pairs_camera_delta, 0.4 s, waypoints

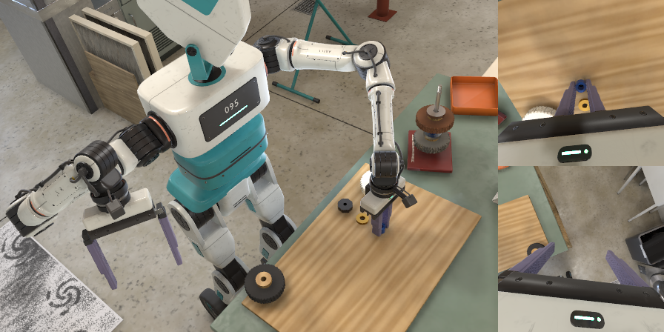R -213 213 991, 25 86 45, -94 33 -11, 128. L 366 170 1337, 16 67 72, -72 58 -38, 25. Camera 1166, -15 -67 -72

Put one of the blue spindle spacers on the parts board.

R: position x=+0 y=+0 z=+0 | L: position x=-1 y=+2 z=+2 grip=+15
